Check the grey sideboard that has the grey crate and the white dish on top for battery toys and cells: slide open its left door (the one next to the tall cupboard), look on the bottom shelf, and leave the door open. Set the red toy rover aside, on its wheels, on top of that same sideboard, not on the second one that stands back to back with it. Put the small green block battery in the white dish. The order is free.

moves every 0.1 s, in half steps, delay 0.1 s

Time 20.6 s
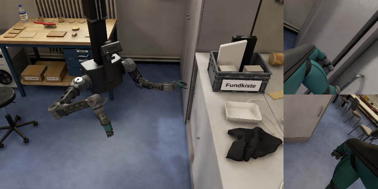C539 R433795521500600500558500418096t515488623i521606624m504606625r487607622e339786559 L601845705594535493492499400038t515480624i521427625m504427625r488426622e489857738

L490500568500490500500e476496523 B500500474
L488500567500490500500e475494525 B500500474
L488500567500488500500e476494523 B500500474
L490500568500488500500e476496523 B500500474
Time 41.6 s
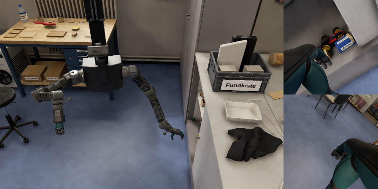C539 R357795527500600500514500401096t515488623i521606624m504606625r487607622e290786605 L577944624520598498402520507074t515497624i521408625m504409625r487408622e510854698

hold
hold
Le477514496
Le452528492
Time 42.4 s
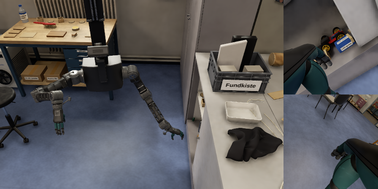C539 R357795527500600500514500401096t515488623i521606624m504606625r487607622e290786605 L577944624519598498402519507072t515496624i521410625m504410625r487409622e499860695

Le441522465
L499502502e452516467
Le472510480
L500500500500498500500
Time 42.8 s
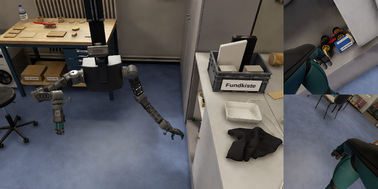C539 R357795527500600500514500401096t515488623i521606624m504606625r487607622e290786605 L577944624519598498402519507072t515496624i521410625m504410625r487409622e488864689

hold
L502498501
hold
B500502500
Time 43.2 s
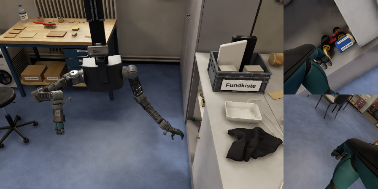C539 R357795527500600500514500401096t515488623i521606624m504606625r487607622e290786604 L577944624519598498402519507072t515496624i521410625m504410625r487409622e486865688

B502509500
B505519500
B507530499
B508541499
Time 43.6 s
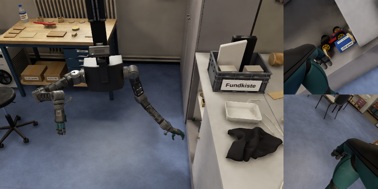C539 R361795527500600500514500401096t515488623i521606624m504606625r487607622e294786604 L580944623519598498402519507072t515496624i521410625m504410625r487409622e490865687

B511549499
B513556499
B513562499
B514566499
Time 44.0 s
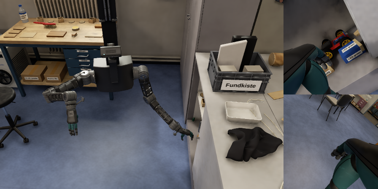C539 R383795525500600500514500401096t515488623i521606624m504606625r487607622e314786603 L604944621519598498402519507072t515496624i521410625m504410625r487409622e510865685

B515567499
B515567498
B514565498
B513561499
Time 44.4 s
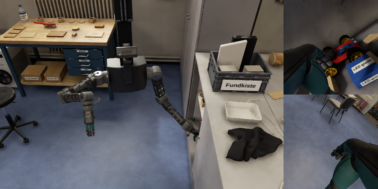C539 R412795523500600500513500401096t515488623i521606624m504606625r487607622e342786601 L633944618520598498402520507072t515496624i521410625m504410625r487409622e539865683

B512556499
B510549499
B508541499
B507531500
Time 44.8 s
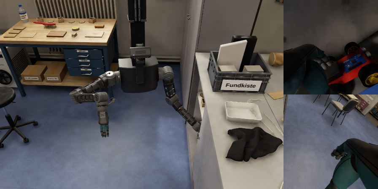C539 R435795521500600500513500401096t515488623i521606624m504606625r487607622e367786600 L657943616520598498402520508072t515496624i521410625m504410625r487409622e564865681

B505520500
B502509500
hold
hold
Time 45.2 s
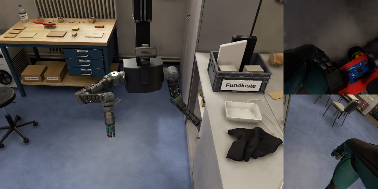C539 R443795520500600500513500401096t515488623i521606624m504606625r487607622e376786599 L664943615519598498402520508072t515496624i521410625m504410625r487409622e573865680

hold
hold
hold
hold
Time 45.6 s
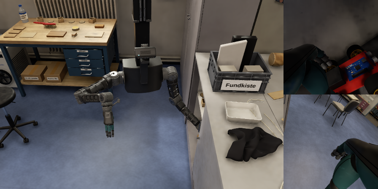C539 R442795521500600500513500401096t515488623i521606624m504606625r487607622e376786599 L663944615519598498402519508072t515496624i521410625m504410625r487409622e573865680

hold
hold
hold
hold
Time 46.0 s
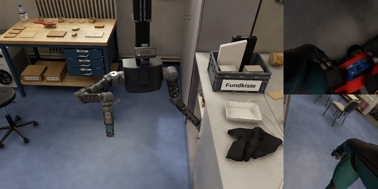C539 R441795521500600500513500401096t515488623i521606624m504606625r487607622e376786599 L663944615519598498402519508072t515496624i521410625m504410625r487409622e573865680

L504502500
L508504502499502502500i500501500r500501500e517496507
L512508502499502506500e526494507
L519512503498502508500t500498500r500502500e529492502
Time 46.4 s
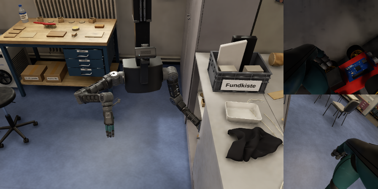C539 R442795521500600500513500401096t515488623i521606624m504606625r487607622e376786599 L664944615518598498402518508072t515496624i521410625m504410625r487409622e574864680

L525514500495504509500t500499500i500501500m500501500e531492494
L528514499494504511500t500499500r500502500
L530516500496504511500t500494500i500503500m500502500
L529516502496506511500t500499500i499500500m499500500
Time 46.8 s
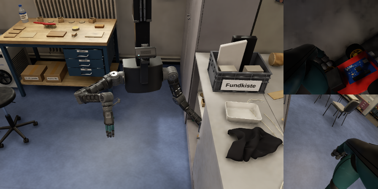C539 R442795521500600500513500401096t515488623i521606624m504606625r487607622e376786599 L669948615511599494401512510070t515495624i521411625m504411625r487411622e581863680

L527516501497506510500t500495500i500503500m500502500
L524514502498504508500t500502500i500501500m500501500
L517508502497502505500
L509504500498500504500i500499500
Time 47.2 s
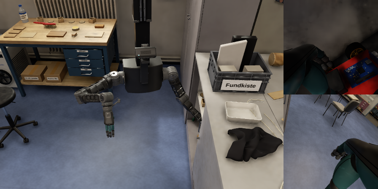C539 R442795521500600500513500401096t515488623i521606624m504606625r487607622e376786599 L674951616504600492401505513065t515492624i521413625m504412625r487411622e588860677

L504502500
hold
L500500500
hold
hold
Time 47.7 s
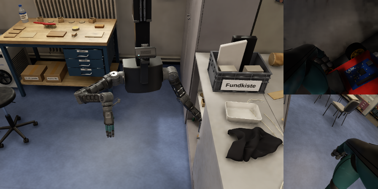C539 R442795521500600500513500401096t515488623i521606624m504606625r487607622e376786599 L675951615503600492401504513067t515494624i521413625m504412625r487411622e590860676

L500502500
L500506500
L501512498
L498516499
L498518499
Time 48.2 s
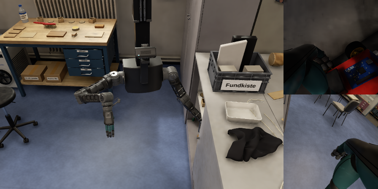C539 R442795521500600500513500401096t515488623i521606624m504606625r487607622e376786599 L675953615503600492401504513067t515494624i521412625m504412625r487411622e590860675

L499520502
L499520502
L500516500
L500512500
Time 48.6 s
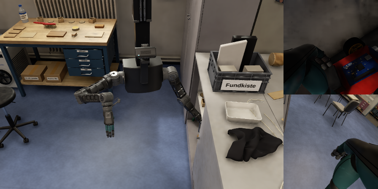C539 R442795521500600500513500401096t515488623i521606624m504606625r487607622e376786599 L675957616503600492401504513067t515494624i521412625m504412625r487411622e591859672

L500508500
hold
L500502500
hold
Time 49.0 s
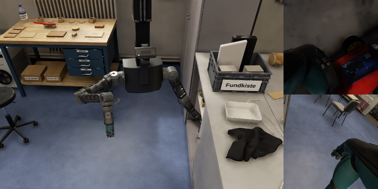C539 R442795521500600500513500401096t515488623i521606624m504606625r487607622e376786599 L675958616503600492401504513067t515494624i521412625m504412625r487411622e591859670

Lt500494500i500505500m500505500r500505500
hold
Li500505500m500505500r500505500
Lt500496500i500499500m500499500r500505500
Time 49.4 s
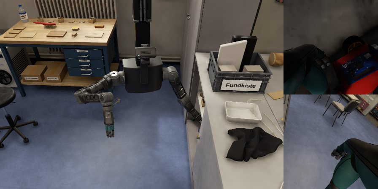C539 R442795521500600500513500401096t515488623i521606624m504606625r487607622e376786599 L675959616503600492401504513059t515489624i521416625m504416625r488415622e591859670

Lt500494500i500503500m500501500r500505500
Lt501481498i500510499m500505499r500502500
Lt502469494i500518498m500510499r500504499
Lt502466492i499519497m500510498r500506499
Lt502465491i499521497m500512498
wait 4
L500498500
L499494502499500497500
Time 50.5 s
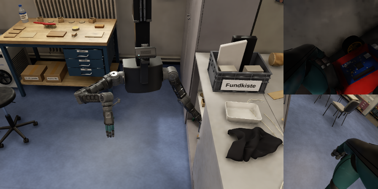C539 R442795521500600500513500401096t515488623i521606624m504606625r487607622e376786599 L675959615503600492401504514054t515486624i521418625m504417625r487417622e592859670

L497490501500500496500
L498484499499500493500
L502478496498500492500
L504476497499500490500
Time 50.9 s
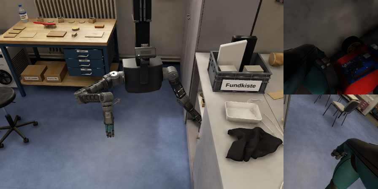C539 R442795521500600500513500401096t515488623i521606624m504606625r487607622e376786599 L674957616505600492401507514054t516486624i520418625m504417625r487417621e590860672

L503476499500500491500
L500476500499500493500
L501482498498500495500
L503490499
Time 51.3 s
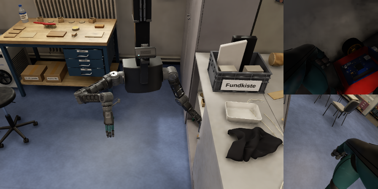C539 R442795521500600500513500401096t515488623i521606624m504606625r487607622e376786599 L674953616511599492402512514054t516487625i520418625m504417625r487417621e586861675

hold
L503494499
L503494499498500499500
hold
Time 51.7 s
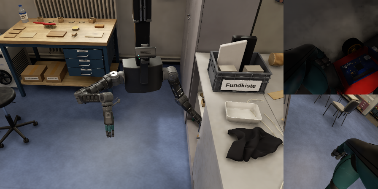C539 R442795521500600500513500401096t515488623i521606624m504606625r487607622e376786599 L674952616512599491402514514054t516487625i520418625m504418625r487417621e586861675

hold
hold
Lt500465491
hold
L504496497
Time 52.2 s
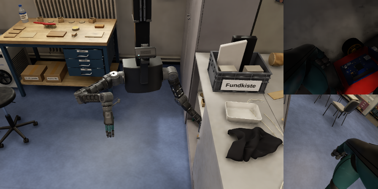C539 R442795521500600500513500401096t515488623i521606624m504606625r487607622e376786599 L674952616513599491402514514054t516487625i520418625m504418625r487417621e586861676

hold
hold
hold
L504492502498500499500
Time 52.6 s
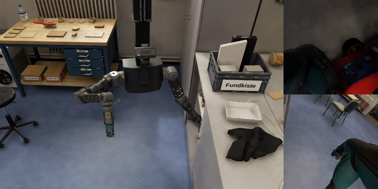C539 R442795521500600500513500401096t515488623i521606624m504606625r487607622e376786599 L674952616513599491402514514054t515487625i520418625m504417625r487417621e586861675

L503486504496500498500
L500480509494500494500
L496476511493498492500
L494470515491498491500
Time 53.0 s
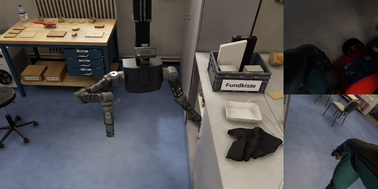C539 R442795521500600500513500401096t515488623i521606624m504606625r487607622e376786599 L675949617515598489402517513054t515487625i520418625m504417625r487417621e584862678

L493468517490500490500
L494464519491500488500
L493464521491500488500e469504535
L490466522493500492500e475500537
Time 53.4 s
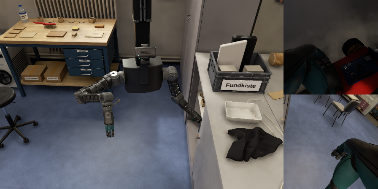C539 R442795521500600500513500401096t515488623i521606624m504606625r487607622e376786599 L673943620523596483404525511054t515487624i520418625m504418625r487417621e578863684

L489470524496500495500e481496538
L488474521e493492542
L489476519e505488544
L494482515e509488537
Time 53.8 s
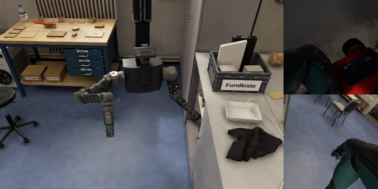C539 R441795521500600500513500401096t515488623i521606624m504606625r487607622e376786599 L670938625526595481405528511054t515487624i520418625m504418625r487417621e574862692

L496488511e509490525
Le506496515
hold
hold
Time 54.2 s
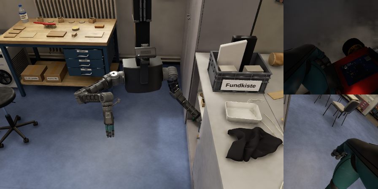C539 R442795521500600500513500401096t515488623i521606624m504606625r487607622e376786599 L669936627526595481405528511054t514487624i520418625m504418625r487417621e575860698

hold
L497494501e501496507
L487494502e501494514
L472494505e495492525
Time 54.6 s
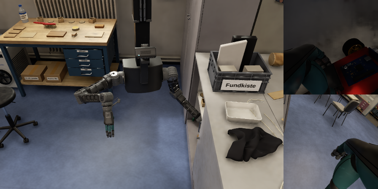C539 R442795521500600500513500401096t515488623i521606624m504606625r487607622e376786599 L669936627526595481405528511054t514487624i520418625m504418625r487417621e575860699

L458496509e492490535
L447494509e494484540
L442492507e495482543
L438490505e490482538
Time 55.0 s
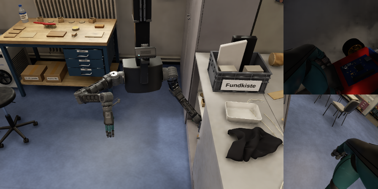C539 R441795521500600500513500401096t515488623i521606624m504606625r487607622e376786599 L659935629526595481405528511054t514487624i520418625m504418625r487417621e574858705

L437490506e490482538
L435492510e489482537
L436494513e494482536
L436496513e494482531
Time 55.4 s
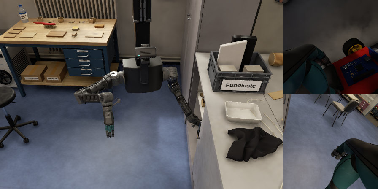C539 R442795521500600500513500401096t515488623i521606624m504606625r487607622e376786599 L646934630526595481405528511054t514487624i520418625m504418625r487417621e572854713

L437494511e498480529
L436494508e499482527
L438492509e505480523
L437492511499500502500e495484522
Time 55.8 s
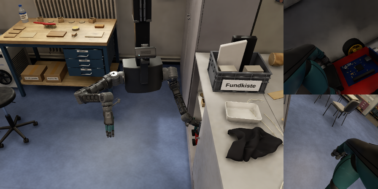C539 R442795521500600500513500401096t515488623i521606624m504606625r487607622e376786599 L632933633526595481405528511054t514487624i520418625m504418625r487417621e571850719

L439492512498500504500e485486519
L436492508499498506500e497486519
L437490506501498507500e502486517
L440490506500500509500e494488515
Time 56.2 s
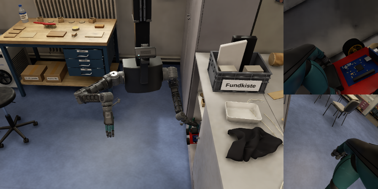C539 R441795521500600500513500401096t515488623i521606624m504606625r487607622e376786599 L618932635523595481404526510054t514487624i520418625m504418625r487417621e570847724

L442494507500500509500t503465491i500520497e485490515
L439494507499500511500e493490512
L436492508499498511500e505488512
L438492509499498511500e500488512
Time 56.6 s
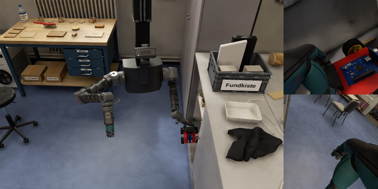C539 R442795521500600500513500401096t515488623i521606624m504606625r487607622e376786599 L605931637517597481402519509054t515487624i521418626m504418625r487417621e568845727

L439494512500498512500e486488513
L439494512499498513500e489488512
L437492511499500513500e509488509
L444492510499500511500e510490508
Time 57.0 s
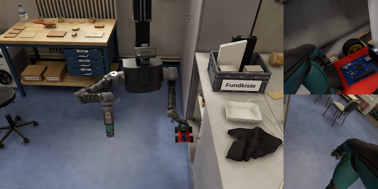C539 R442795521500600500513500401096t515488623i521606624m504606625r487607622e376786599 L591931639509598481401510508054t515487624i521418626m504418625r487417621e567842729

L454492509500500509500e497494505
L468494505499498506500e491496504
L476496503
L488498500499500502500
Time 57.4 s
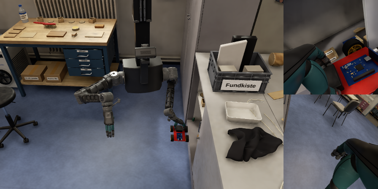C539 R442795521500600500513500401096t515488623i521606624m504606625r487607622e376786599 L582930641504598482400505507054t515487624i521418626m504418625r487417621e567841731

L497498501
hold
hold
hold
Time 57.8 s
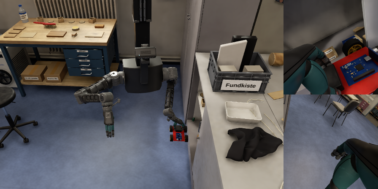C539 R442795521500600500513500401096t515488623i521606624m504606625r487607622e376786599 L581930641503598482400504507054t515487624i521418626m504418625r487417621e567841731

R500496500 L500492500
R500490500e500490500 L500486500e499488502
R500484500e500482500 L502480501e500480500
R501478498e500476500 L502474501e500474500
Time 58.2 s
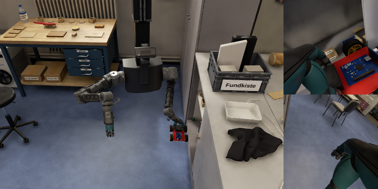C539 R442794521500600500513500401096t515488623i521606624m504606625r487607622e376786599 L581928641503598482400504507054t515487624i521418626m504418625r487417621e567840731

R501472498e500470500 L501468498e500470500
R500464500e500464500 L501462498e500464500
R500458500e500460500 L500456500e500458500
R500452500e501456498 L500450500e501454503
